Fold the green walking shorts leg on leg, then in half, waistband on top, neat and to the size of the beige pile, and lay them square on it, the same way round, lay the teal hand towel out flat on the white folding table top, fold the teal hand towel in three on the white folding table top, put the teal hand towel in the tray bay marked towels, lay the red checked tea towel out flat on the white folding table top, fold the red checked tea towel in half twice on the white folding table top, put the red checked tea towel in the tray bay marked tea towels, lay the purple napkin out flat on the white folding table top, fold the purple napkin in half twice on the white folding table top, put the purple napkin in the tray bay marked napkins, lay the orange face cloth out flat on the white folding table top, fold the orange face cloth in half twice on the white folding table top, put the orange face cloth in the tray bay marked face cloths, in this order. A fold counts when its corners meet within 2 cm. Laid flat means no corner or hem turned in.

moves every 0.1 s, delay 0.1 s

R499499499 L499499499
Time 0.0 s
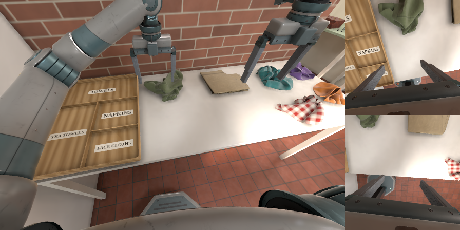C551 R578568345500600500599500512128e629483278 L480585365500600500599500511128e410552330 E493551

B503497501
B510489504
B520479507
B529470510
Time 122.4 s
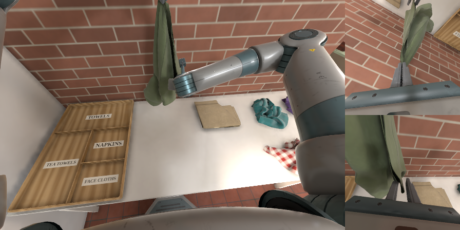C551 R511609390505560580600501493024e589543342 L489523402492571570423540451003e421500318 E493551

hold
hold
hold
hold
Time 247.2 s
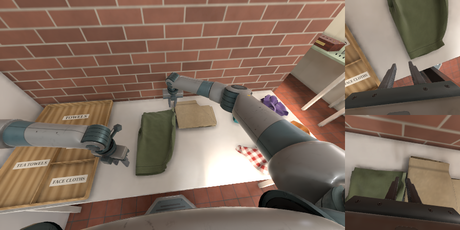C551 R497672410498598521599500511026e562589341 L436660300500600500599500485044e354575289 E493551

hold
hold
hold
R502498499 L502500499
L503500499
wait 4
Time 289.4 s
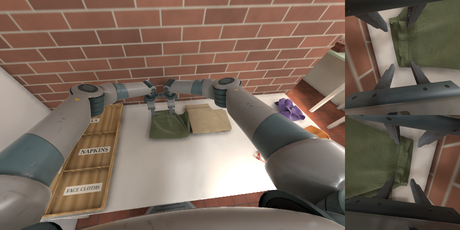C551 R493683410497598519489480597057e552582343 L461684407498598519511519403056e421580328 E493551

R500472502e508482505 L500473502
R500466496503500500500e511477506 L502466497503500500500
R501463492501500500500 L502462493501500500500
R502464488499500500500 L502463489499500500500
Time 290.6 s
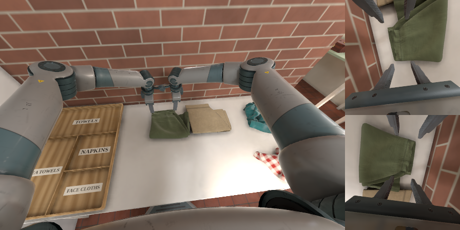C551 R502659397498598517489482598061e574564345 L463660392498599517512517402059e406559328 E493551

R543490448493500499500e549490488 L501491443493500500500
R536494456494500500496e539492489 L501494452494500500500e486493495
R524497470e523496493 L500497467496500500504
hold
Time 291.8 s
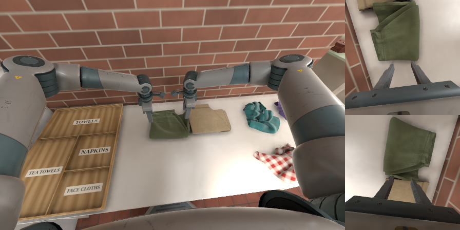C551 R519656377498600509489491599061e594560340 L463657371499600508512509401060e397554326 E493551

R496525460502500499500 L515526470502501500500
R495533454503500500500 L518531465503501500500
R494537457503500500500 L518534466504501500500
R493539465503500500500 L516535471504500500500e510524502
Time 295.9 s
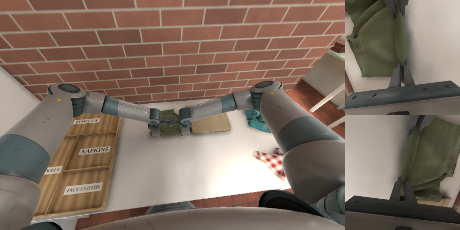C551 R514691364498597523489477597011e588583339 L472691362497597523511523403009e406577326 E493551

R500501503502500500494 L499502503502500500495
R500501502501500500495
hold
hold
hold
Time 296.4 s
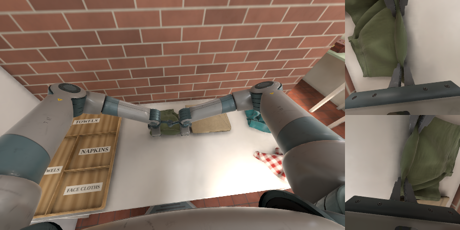C551 R513691365498597524488476596011e588583339 L472691363498597524511524404009e406577326 E493551

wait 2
R500494501502500500500 L499496502502500500500
R500486502504500501500 L499488503504500501500
R500475505507500501500 L499478505507500501500
R500467506509500501500e507484502 L500469506509500501500
R499463507510500501500e506482503 L500463508510500501500
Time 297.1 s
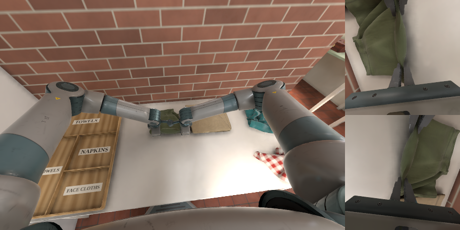C551 R513686365497596528489472595010e589582338 L472687363497596528511529405009e406576326 E493551

R498463508509500501500 L501462509509500501500
R497465510507500500500 L500463512507500501500
R498465514505500500500 L499465514505500501500e499477503
R498467517503500500500 L498467517504500501500e499476503
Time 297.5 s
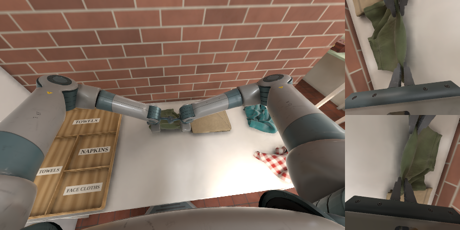C551 R513674369496593538489462592010e592575339 L472674367496593538510538408009e403568327 E493551

R498467518503500500500 L497468518
R497468519 L497468520503500500500
R497468521503500500500 L496468521503500500500
R496468521 L496468522
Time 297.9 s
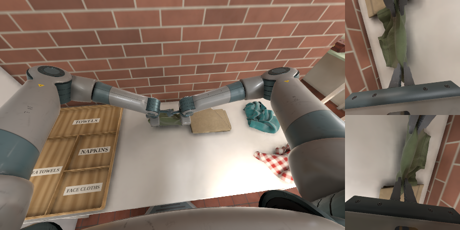C551 R512664375496592540489460591010e592569340 L471665374496592540510540409009e402561327 E493551

R496469522502500500500 L497468523502500500500
R496469521500500500500 L498469523
R496470521499500500500e495478504 L498470524499500500500
R496471521497500500500 L498471524497500500500
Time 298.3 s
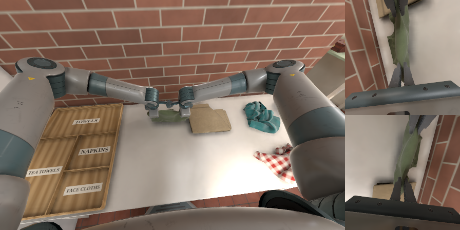C551 R511656381496591541489459591010e592564341 L470657380496591541510541410009e402556327 E493551

R496472523496500500500 L498473524496500500500
R497473524496500500500 L497473525496500499500e507483502
R498474525496500500500 L497473525496500499500
R498475525496500499500 L497472525497500499500
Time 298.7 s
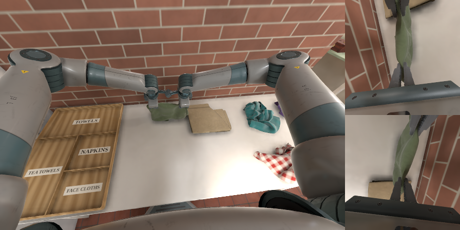C551 R510647390496593536489464592010e590556342 L469647389496593536510537407009e404548328 E493551

R497474526496500499500 L497471524496500499500
R496474525496500499500e485486505 L496472524496500500500
R496474525496500500500e484486505 L496472524496500500500e509494502
R497474524496500500500 L497472523496500500500e514494504
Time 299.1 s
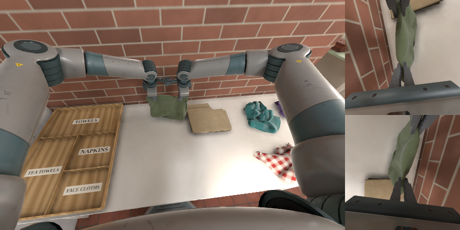C551 R509640397497595532489468594010e587553343 L469640396497595532510533406009e405546328 E493551

R497475523496500499500 L497473522496500499500e514496504
R497474523496500499500 L498473524496500499500
R496473523496500499500 L498474524496499499500
R497476519496500500500 L498477521
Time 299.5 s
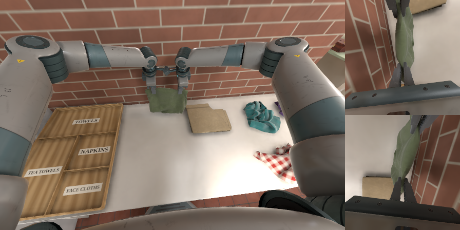C551 R508632405497596528488472595010e583549344 L468632404497596527510528404009e409543329 E493551

R498481514 L499482515497500500500
R499487508 L498488508
hold
R500496500500500499500 L500496500
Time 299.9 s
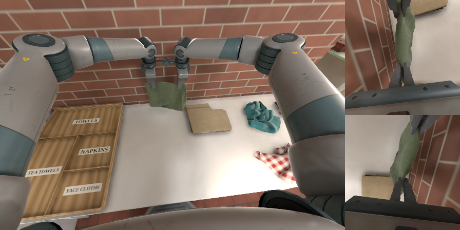C551 R508627409497597524489475596010e579546344 L467627409497597524511524404009e413542330 E493551

R500498499
hold
hold
hold
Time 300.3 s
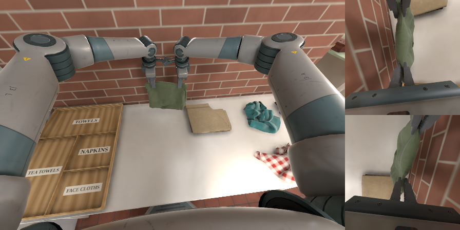C551 R508627410498597524488476596010e578546345 L467626409497597524511524404009e414542330 E493551

hold
hold
L499497498
hold
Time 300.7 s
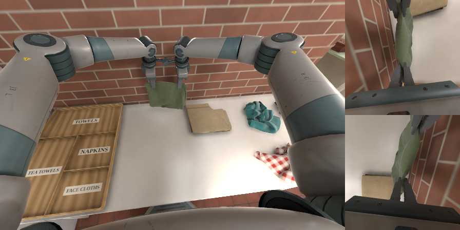C551 R508627410498597524488476596010e578546345 L467626409497597524511524404009e414542330 E493551

hold
hold
hold
hold
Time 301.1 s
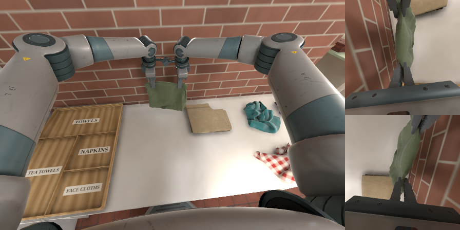C551 R508627410498597524488476596010e578546345 L467626409497597524511524404009e413542330 E493551

hold
hold
hold
hold
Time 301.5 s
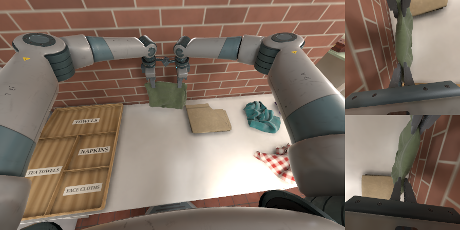C551 R508627410498597524488476596010e578546345 L467626409497597524511524404009e413542330 E493551

hold
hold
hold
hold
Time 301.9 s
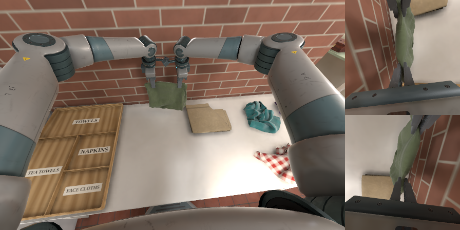C551 R508627410498597524488476596010e578546345 L467626409497597524511524404009e413542330 E493551

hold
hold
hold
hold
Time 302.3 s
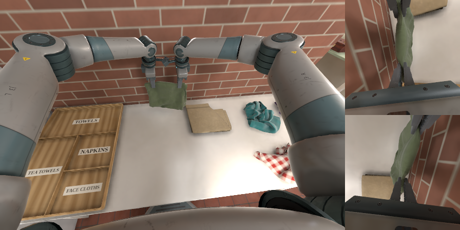C551 R508627410498597524488476596010e578546345 L467626409497597524511524404009e413542330 E493551

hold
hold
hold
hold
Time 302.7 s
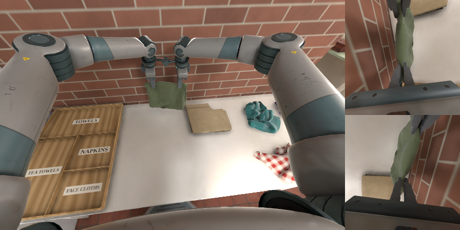C551 R508627410498597524488476596010e578546345 L467626409497597524511524404009e413542330 E493551

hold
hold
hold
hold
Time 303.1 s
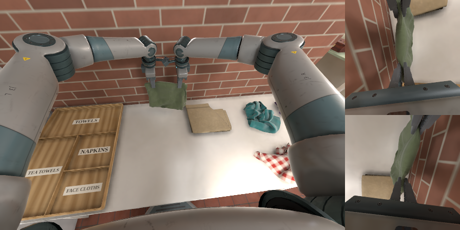C551 R508627410498597524488476596010e578546345 L467626409497597524511524404009e413542330 E493551

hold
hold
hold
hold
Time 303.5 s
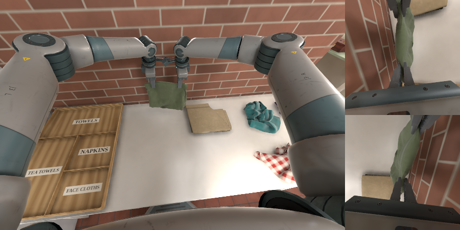C551 R508627410498597524488476596010e578546345 L467626409497597524511524404009e413542330 E493551

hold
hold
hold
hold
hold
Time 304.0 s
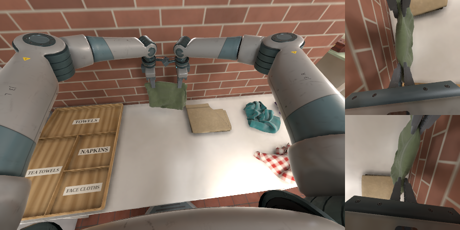C551 R508627410498597524488476596010e578546345 L467626409497597524511524404009e413542330 E493551

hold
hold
B500499500
B500492500
B500481500
